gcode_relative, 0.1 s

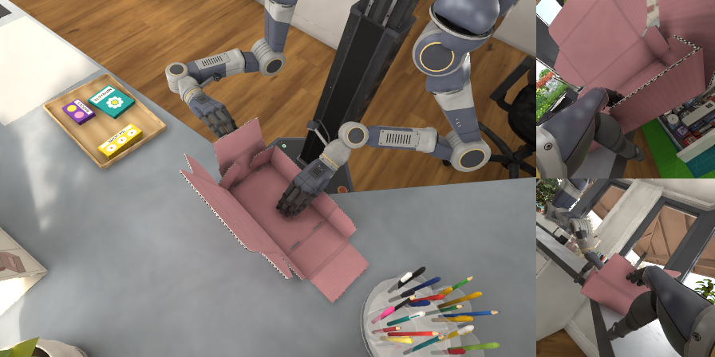R 399 -112 820, 14 77 -62, 11 61 79, 96, tips 15 -12 123, 21 106 124, 4 107 125, -13 107 121, -28 104 102. L 382 132 750, 27 -2 -96, -96 8 -27, 96, tips 15 12 123, 21 -106 124, 4 -106 125, -12 -106 121, -28 -103 103. Base. Camera 807 282 1554, -45 -26 -86, -65 75 11

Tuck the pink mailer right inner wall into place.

T1 G91 G1 X-0.6 Y-3.3 Z-1.6 A-0.6 B0.3 C0.0 S96.0
T2 G91 G1 X0.0 Y0.0 Z0.0 A0.0 B0.0 C0.0 S88.3
